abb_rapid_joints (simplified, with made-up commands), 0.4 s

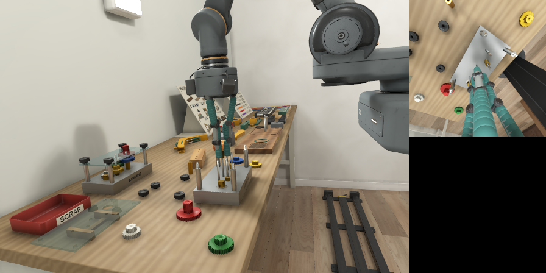R joints -25 35 19 133 -8 33 -5, 464 19 896, 0 0 -100, -24 -97 0, 11. Torso joints 742. Base. Camera 268 638 1062, 35 -92 -19, -94 -34 -8
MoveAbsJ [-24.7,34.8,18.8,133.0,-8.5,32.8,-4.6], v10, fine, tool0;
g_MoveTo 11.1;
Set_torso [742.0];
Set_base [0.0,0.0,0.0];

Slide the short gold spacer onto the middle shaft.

MoveAbsJ [-25.4,35.7,24.0,134.4,-6.5,25.2,-2.9], v80, fine, tool0;
g_MoveTo 0.3;
